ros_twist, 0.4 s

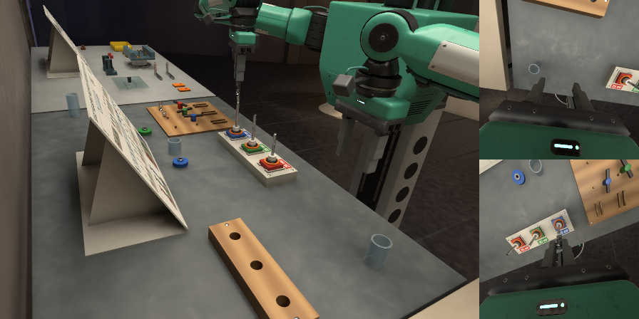R 428 -163 209, 0 0 -100, -26 -97 0, 13. L 435 299 184, 0 0 -100, 0 -100 0, 57. Base. Camera 888 658 453, -45 -76 -48, -88 47 7

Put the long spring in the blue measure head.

right_twist: {linear: {x: 0.000, y: 0.002, z: -0.016}, angular: {x: 0.00, y: 0.00, z: 0.00}}
right_gripper: {position: 0.000}
left_twist: {linear: {x: 0.000, y: 0.000, z: 0.000}, angular: {x: 0.00, y: 0.00, z: 0.00}}
left_gripper: {position: 0.057}
cmd_vel: {linear: {x: 0.000, y: 0.000}, angular: {z: 0.000}}
